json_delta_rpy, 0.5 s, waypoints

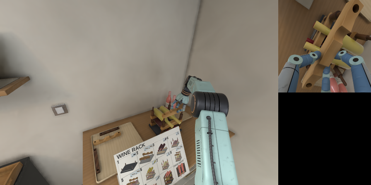R 505 -399 262, 16 19 -97, 99 0 17, 29, tips 0 -17 147, 18 18 148, -19 16 148. Base. Camera 50 168 743, 80 -41 -44, -45 -89 0

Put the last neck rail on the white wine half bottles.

{"arm": {"position": {"x": -0.7, "y": 0.3, "z": -12.3}, "grip": 0.10, "thumb": {"thumb_x": 0.0, "thumb_y": 27.6, "thumb_z": -16.3}, "index": {"index_x": -8.7, "index_y": -19.9, "index_z": -7.1}, "middle": {"middle_x": 10.4, "middle_y": -21.7, "middle_z": -8.3}}, "base": {"forward": 0.0, "left": -0.2, "turn_left": 0.0}}
